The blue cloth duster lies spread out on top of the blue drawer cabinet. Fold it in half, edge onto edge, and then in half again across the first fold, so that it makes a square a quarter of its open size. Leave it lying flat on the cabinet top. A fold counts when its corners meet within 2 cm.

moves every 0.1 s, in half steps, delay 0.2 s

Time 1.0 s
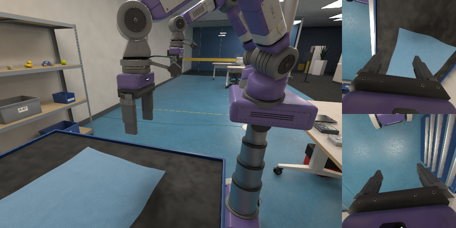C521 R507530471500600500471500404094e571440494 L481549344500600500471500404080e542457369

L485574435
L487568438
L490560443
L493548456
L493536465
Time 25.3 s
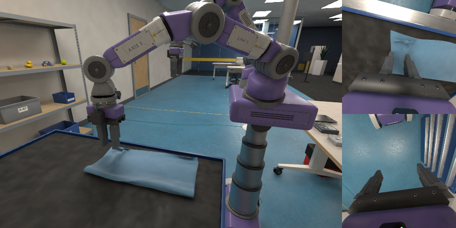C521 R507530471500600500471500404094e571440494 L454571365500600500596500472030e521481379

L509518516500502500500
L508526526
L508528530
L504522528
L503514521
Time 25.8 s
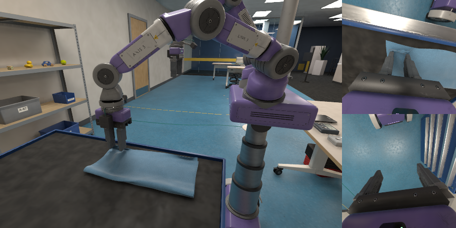C521 R507530471500600500471500404094e571440494 L457576370500600500596500471030e521480380

L503506512
L500490504
L495472496
L488458486
L480454477
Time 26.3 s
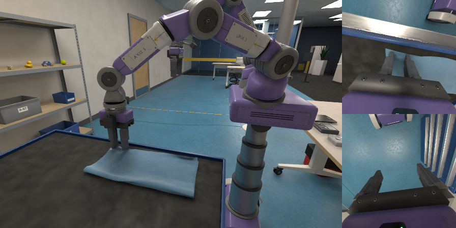C521 R507530471500600500471500404094e571440494 L457575373500600500596500471030e521478382

L474462467
L471476461
L475492464
L481502474
L490504487
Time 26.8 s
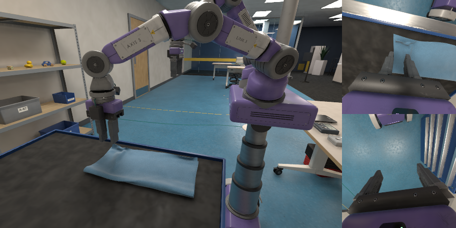C521 R507530471500600500471500404094e571440494 L451567365500600500596500471030e520484380

L497502495
hold
hold
L506504503500500500470
L515508505
L524512509
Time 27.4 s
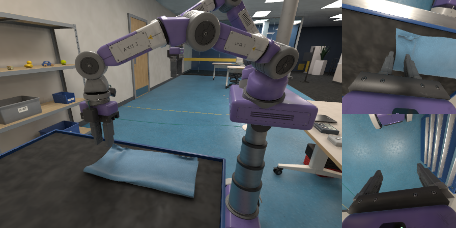C521 R507530471500600500471500404094e571440494 L450568363500600500596500471030e519486380

L532516512e516468488
L532516512
L529516511
L524514509
L518514508
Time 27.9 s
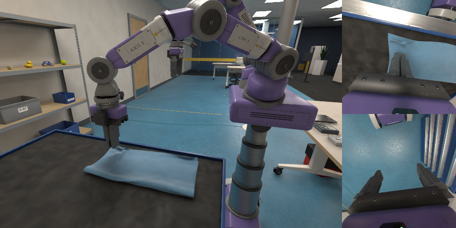C521 R507530471500600500471500404094e572440494 L457571366500600500596500471000e523478378

L507518508
L500524507
L496524509
L496516509
L498510508
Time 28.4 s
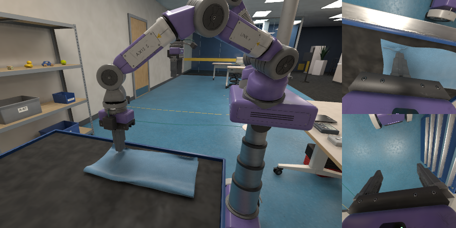C521 R507530471500600500471500404094e572440494 L459577368500600500596500471000e522479378

L498502504
L486490496
L476480491
L470482496
L469492506
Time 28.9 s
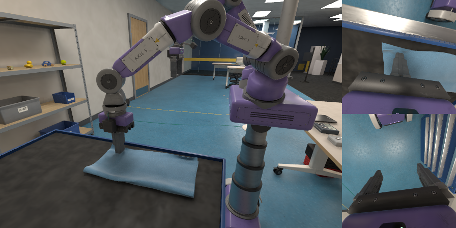C521 R507530471500600500471500404094e572440494 L457577368500600500596500471000e521481379

L479502516
L494508522
L501510522
L504514523
L505512518
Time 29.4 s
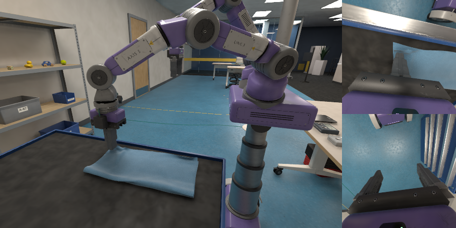C521 R507530471500600500471500404094e572440494 L452576372500600500596500471000e519485382

L503506512
L500490504
L498472497500500500530
L496458484
L491454473
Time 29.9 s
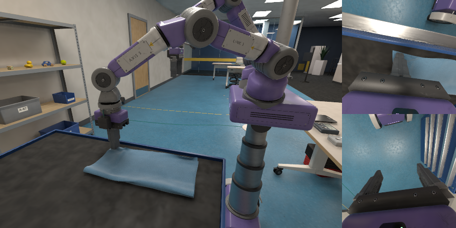C521 R507530471500600500471500404094e572440494 L453577375500600500596500471000e519483383

L487462461
L486474455
L489490460
L492502470
L496504484
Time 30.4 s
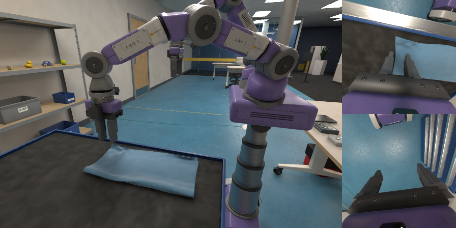C521 R507530471500600500471500404094e572440494 L450567366500600500596500471030e520485380

hold
hold
L498526504
L499552505
L499556503
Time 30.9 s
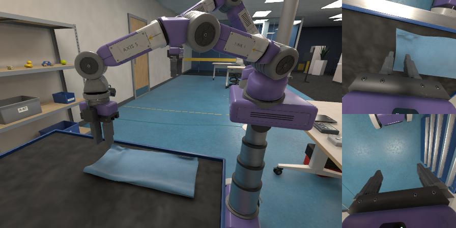C521 R507530471500600500471500404094e572440494 L449568363500600500596500471030e519488380

L498540501
L500524500
L500514500
L503508498
L508504498500500500490
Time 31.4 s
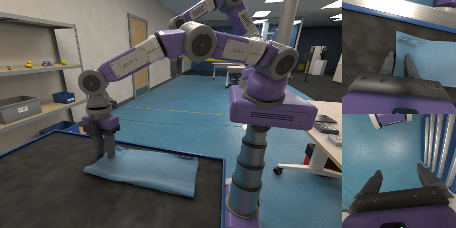C521 R507530471500600500471500404094e572440494 L449579364500600500596500471030e517494380

L510504497
L511504496500500500481
L511504496
L510504497502500499490
L508504498502500499495
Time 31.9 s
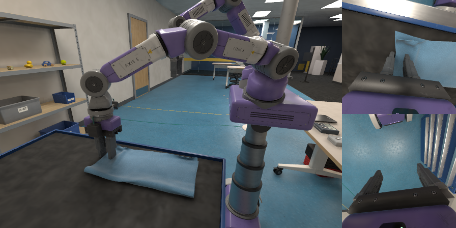C521 R507530471500600500471500404094e572440494 L451579363500600500596500471012e518491379

hold
L504504500
L504502500
L508486498
L511466496
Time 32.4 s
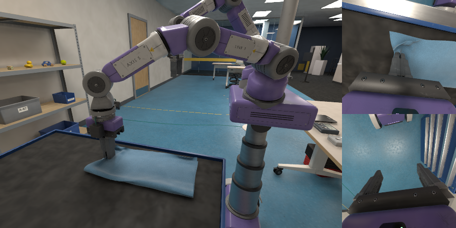C521 R507530471500600500471500404094e572440494 L452579363500600500596500471003e519490378

L519446494500500504500
L530436492502500508500
L539432487504500511500
L547438485504500516500e564412468
L555446483505500518500
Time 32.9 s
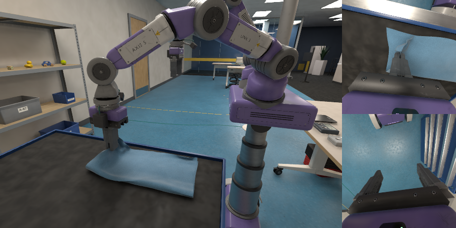C521 R507530471500600500471500404094e571440494 L458567361496600501596505471003e527473375

L561452481505500518500
L565460481507500517500
L569468479507500517500
L572480477505500518500
L574488476505500518500
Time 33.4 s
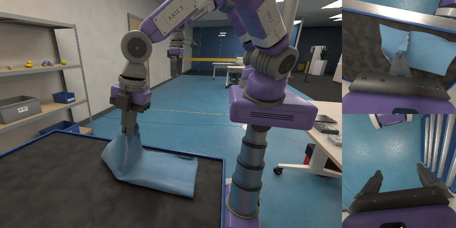C521 R507530471500600500471500404094e571440494 L473554356479598506593522472003e548453368

L574498476507500517500
L572508477507500517500
L568518477505500518500
L564524479505502518500
L559532482505502518500
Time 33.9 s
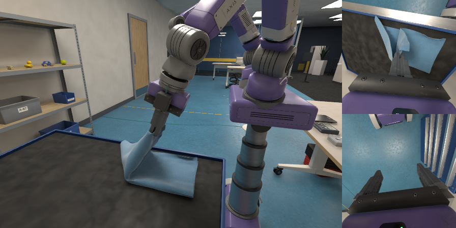C521 R507530471500600500471500404094e571440494 L493553350463592511588538473003e565446363

L553540484505500518500
L546548483505500518500e565546428
L538550485505500518500e574562423
L528544489505500518500
L517536493505500513500
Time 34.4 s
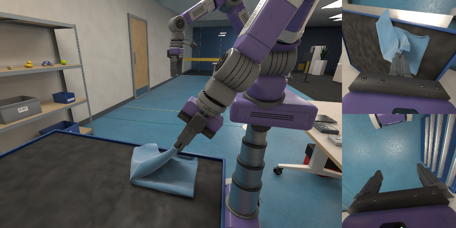C521 R507530471500600500471500404094e571440494 L507563346449584516581554475003e581455348

L508520498502500508500
hold
hold
hold
L507508517503500505500
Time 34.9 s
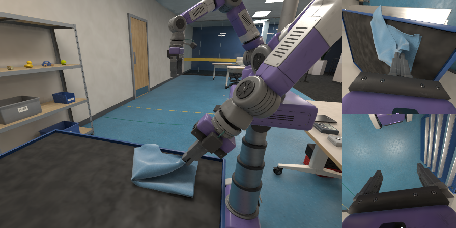C521 R507530471500600500471500404094e572440494 L510569345442579518576561477003e589463341

L512512530504500511500
L511516524504500514500
L506518510504500514500
L499518498503500510500
L496516489
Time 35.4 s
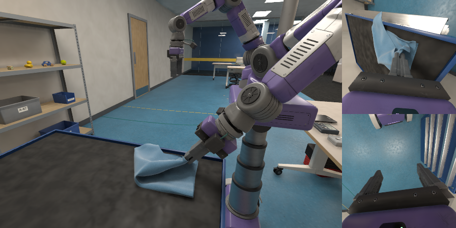C521 R507530471500600500471500404094e571440494 L512572349436574519571567478003e601474335

L495512487
L496508489500500500511
L499504491
hold
L502500499
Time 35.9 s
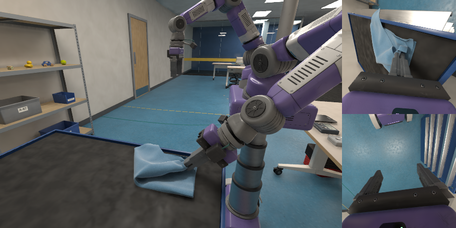C521 R507530471500600500471500404094e572440494 L512576347434572520569569479004e601478334

L504500500499500498500
L506496499496500486500
L509494499492502474500
L509498499491502468500
L510502497490500467500
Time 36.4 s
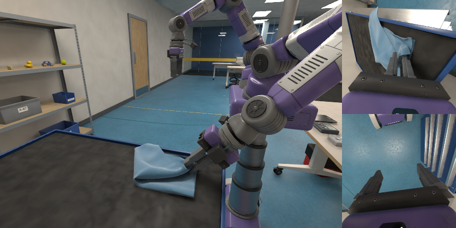C521 R507530471500600500471500404094e572440494 L513575346439577519573564478014e593469337

L509502495488498468500
L509502495489500469500
L510502497490500471500
L508502498490500471500
L510504497491500468500e428484555
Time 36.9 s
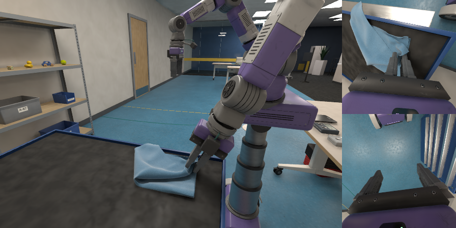C521 R507530471500600500471500404094e572440494 L516576345466593511589536472014e567454353

L510506497490500467500e431494553
L511508496489500465500e431500553
L511506498489500465500
L506494499491498475500
L503478501496496489516
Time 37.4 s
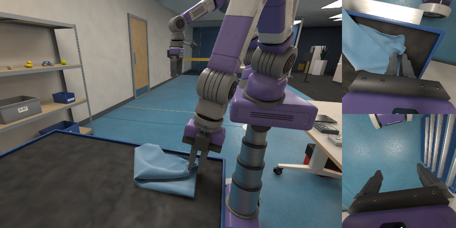C521 R507530471500600500471500404094e572440494 L518576344492600503595509471014e549452367

L498468504500490496500
L490464506499482498500
L481464511500474500500
L474462515500468500500
L469466518500466500500
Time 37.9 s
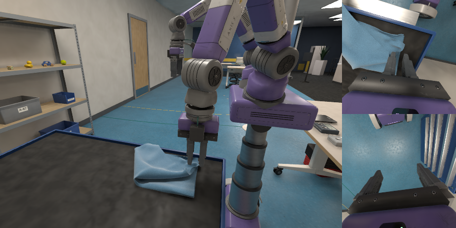C521 R507530471500600500471500404094e571440494 L517569345500600500598500481030e549448373

L465472523500468500500
L462478522500468500500
L460486523500466500500
L460494523500466500500
L462500522500466500500
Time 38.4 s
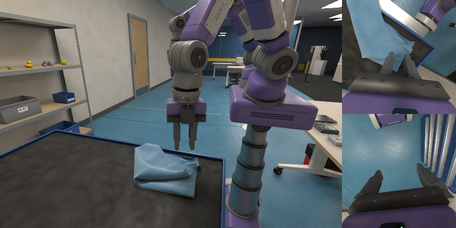C521 R507530471500600500471500404094e571440494 L508561350500600500599500512030e547446380

L466508517500468500500
L474514515500474500500
L481514511500478500500
L488514507500482500500
L493510504500490500500
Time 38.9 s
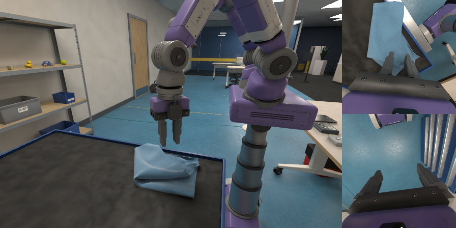C521 R507530471500600500471500404094e571440494 L499563355500600500592500540030e541449384

hold
hold
L502500499500500500470
L507502496500506500500
L517504493500512500500
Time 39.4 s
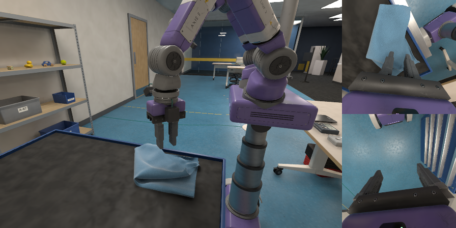C521 R507530471500600500471500404094e571440494 L497564356500600500589500546030e539450385

L525504488500518500500
L532506484500524500500
L538508483500528500500
L540508482500530500500
L539506480500530500500
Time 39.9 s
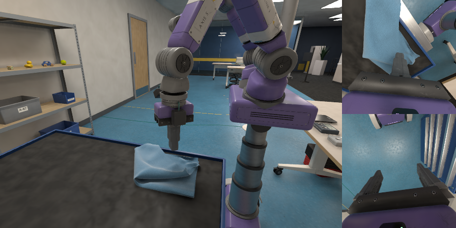C521 R507530471500600500471500404094e571440494 L505566353500600500596500529000e543449381

L537508481500530500500
L534508483500528500500
L527506487500524500500
L519506494502518499500
L511504496500512500500
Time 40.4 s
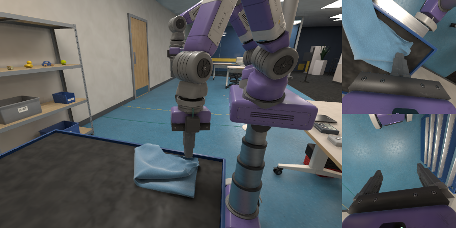C521 R507530471500600500471500404094e571440494 L514568348500600500600500502000e548448375

L505502497500506500500
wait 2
L500500500
L500500500500500500540
L499500498500494500540
L499502498500486500540
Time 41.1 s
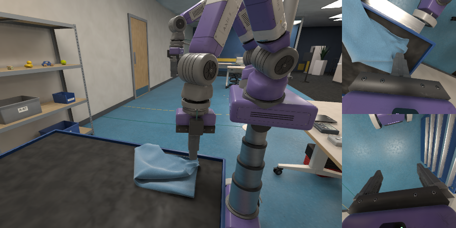C521 R507530471500600500471500404094e571440494 L516568348500600500600500497000e549448374

L500502496500478500540
L499502494500474500540
L499502494502470499540
L499502494502466499528
L499504494500464500500
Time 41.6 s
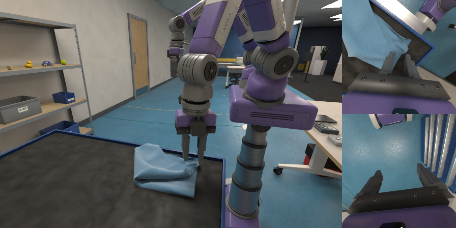C521 R507530471500600500471500404094e571440494 L516569347500600500599500514045e547449375

L499504494500464500500
L499502494499464498500
L499502494501464497500
L498502492502466499500
L499504491500466500500
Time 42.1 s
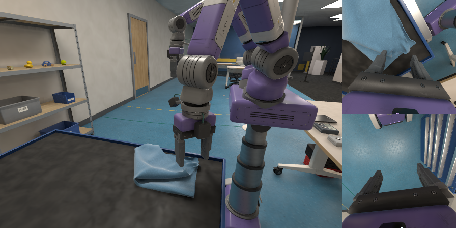C521 R507530471500600500471500404094e571440494 L515570345501600501589499546066e544450376

L500504493500464500500
L499502494500464500500
L499502494500466500500
L499504494500466500500
L499504494502464499500
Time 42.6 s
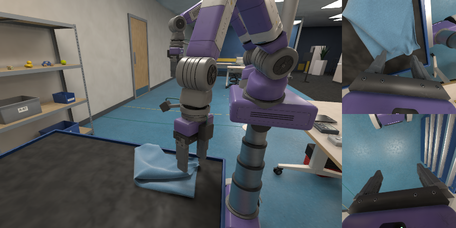C521 R507530471500600500471500404094e571440494 L515570343501600502569498573066e542452377

L499502494502464499500
L498502497500464500500
L498502497500466500500
L500502496500470500500
L500502496499472498500
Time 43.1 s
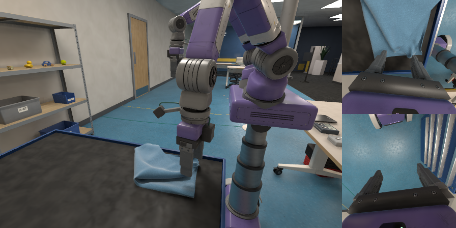C521 R507530471500600500471500404094e571440494 L515571341501600503541497591066e540453378

L500502496499478498500
L499504498502486499500
L500516500500492500500
L500528500500496500503
L501528502
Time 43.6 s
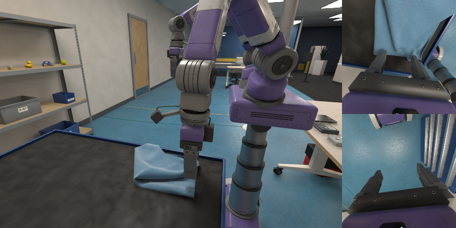C521 R507530471500600500471500404094e571440494 L514572340501600503521497598066e538455378

L501520502500500500506
L502514503
L502510503500502500505
L500506504
L501502506498500501505
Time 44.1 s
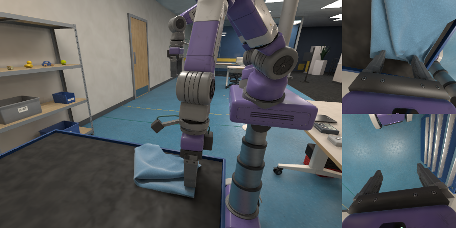C521 R507530471500600500471500404094e571440494 L515578341501600503521497598077e536458377

L501500506
L501500506500500500505
L500500504
L500500504
hold
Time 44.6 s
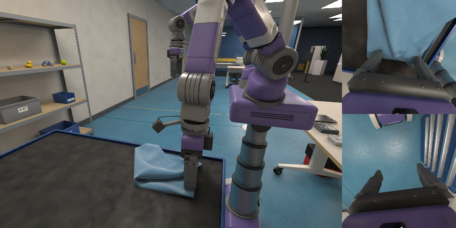C521 R507530471500600500471500404094e571440494 L515578343501600502521498598087e536458377

L501500502
L501492502
L500480500
L500464500
L500456500
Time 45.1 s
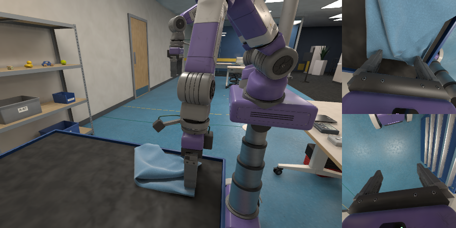C521 R507530471500600500471500404094e571440494 L515577343501600502521497598087e537456378

L501470502
hold
L499500498
L499500498
hold
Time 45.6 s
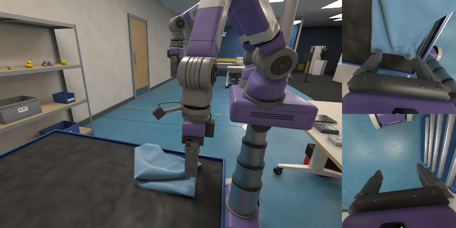C521 R507530471500600500471500404094e571440494 L515570343501600502521497598087e539452380

hold
L494500506500506500460
L487500510500514500460
L479502516498522501460
L475502521498526501500
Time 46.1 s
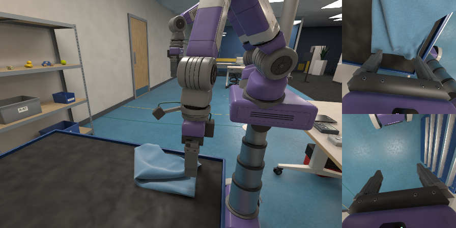C521 R507530471500600500471500404094e571440494 L514570344501600502524497597087e539452381

L473502525500532500460
L471500526500534500500
L469500527498536501500
L468502528498536501500
L471504526498536501500
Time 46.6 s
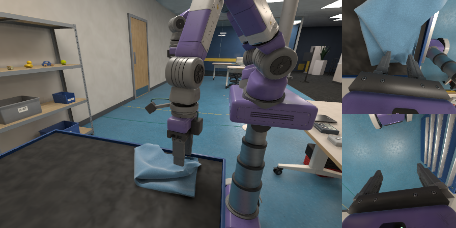C521 R507530471500600500471500404094e571440494 L507570350501600501550498587031e537453384

L473504525500536500500
L477504520500532500500
L481506515501526502500
L486506512499520503500
L492506507498516501500
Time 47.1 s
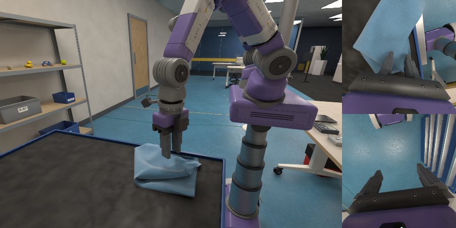C521 R507530471500600500471500404094e571440494 L500571356501600500575499566031e535454386

L496518505
L498530501500502500500
L500528500
L499516498
L496506498
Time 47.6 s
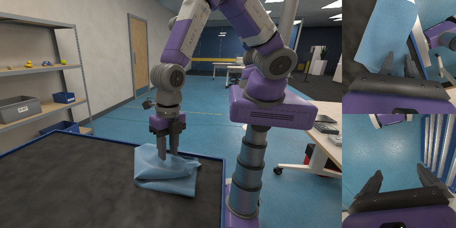C521 R507530471500600500471500404094e571440494 L498576358500600500581500559031e533457385

L495502496500500500490
L492500493
L492500493500500500490
L492500493
L493500495
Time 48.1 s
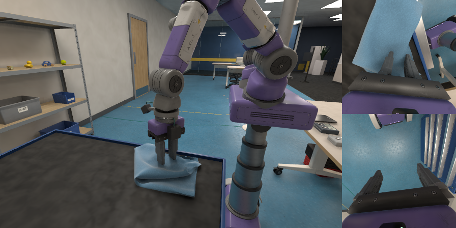C521 R507530471500600500471500404094e571440494 L497578356500600500581500559031e532459385

L494500497500500500490
L496500498500500500479
hold
L499500498
L499494498
